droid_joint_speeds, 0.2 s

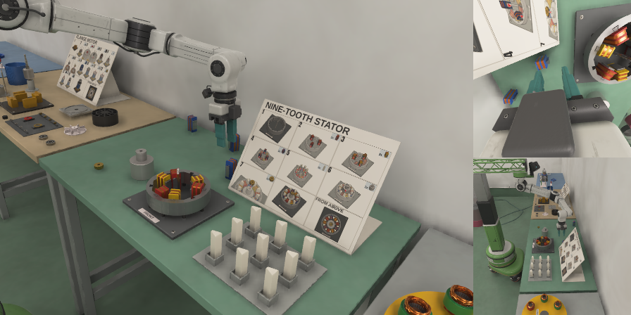R joints 10 76 91 68 -78 -79 11, 720 -443 149, 1 -9 -100, -100 -2 0, 39. Torso joints 566. Base. Camera -59 -1098 616, 70 55 -46, 64 -77 5

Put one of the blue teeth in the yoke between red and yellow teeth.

[0.00, -0.15, 0.02, -0.43, 0.02, 0.27, 0.06, 0.59, -0.001, 0.000, 0.000, 0.00]
